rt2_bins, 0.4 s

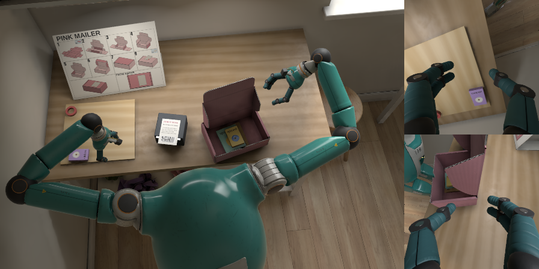R 415 -395 972, 0 70 -72, 100 1 0, 58, tips 0 -38 145, 12 37 147, -12 37 147. L 396 283 896, 1 -2 -100, -84 55 -2, 64, tips 0 41 145, 12 -40 146, -12 -40 146. Base. Camera -302 57 2286, 43 -9 -90, -27 -96 -3

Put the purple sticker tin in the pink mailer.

0 128 128 128 128 128 128 137 128 128 128 128 128 128 128 128 128 153 197 124 129 127 172 124 128 128 128 128 128 128 128 128 128 128 128 128
